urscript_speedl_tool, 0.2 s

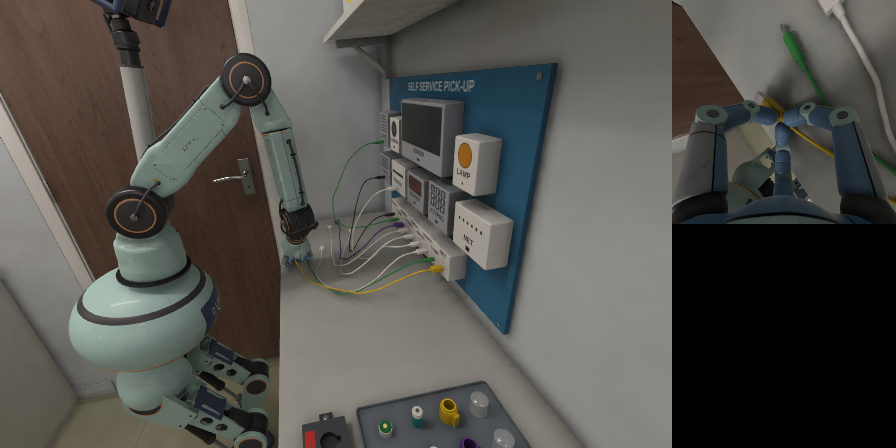R -190 528 894, -22 83 52, 32 56 -76, 8, tips 0 -17 131, 8 3 132, -9 3 132. Base. Camera 539, -4 42 91, 100 9 0

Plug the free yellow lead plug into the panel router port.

speedl(in_tool([-0.001, -0.024, -0.033, 0.39, 0.01, 0.00]), a=5)
rq_move(255)
set_thumb([0.000, 0.000, 0.000])
set_index([0.000, 0.000, 0.000])
set_middle([0.000, 0.000, 0.000])
set_base([0.000, 0.000, 0.00])
